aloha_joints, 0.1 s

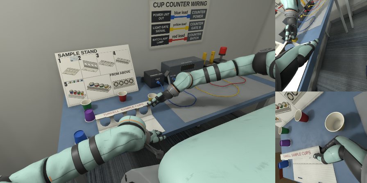R joints 75 58 -84 94 -58 31 -112, 521 -52 58, -23 96 -15, 56 0 -83, 0, tips 20 36 104, 14 44 105, 6 38 52. L joints 47 45 -62 135 59 -85 71, 329 31 -4, -11 -5 -99, -69 72 4, 25, tips 46 -87 62, 22 -120 81, 3 -129 85. Torso joints 212. Base. Camera 53 185 444, 80 -31 -51, -38 -93 -4
[0.823, 0.780, -1.087, 2.349, 1.029, -1.477, 1.245, 0.31, 0.046, -0.087, 0.062, 0.022, -0.120, 0.081, 0.003, -0.129, 0.085, 1.317, 1.008, -1.470, 1.634, -1.016, 0.536, -1.952, 0.00, 0.020, 0.036, 0.104, 0.014, 0.044, 0.105, 0.006, 0.038, 0.052, 0.212, 0.000, 0.000, 0.000]

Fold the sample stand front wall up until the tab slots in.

[0.838, 0.773, -1.095, 2.327, 1.067, -1.495, 1.253, 0.12, 0.047, -0.088, 0.063, 0.022, -0.120, 0.081, 0.000, -0.118, 0.096, 1.323, 0.998, -1.471, 1.613, -1.001, 0.582, -1.945, 0.00, 0.013, 0.059, 0.092, 0.019, 0.021, 0.092, 0.006, 0.038, 0.052, 0.212, 0.000, 0.000, 0.000]
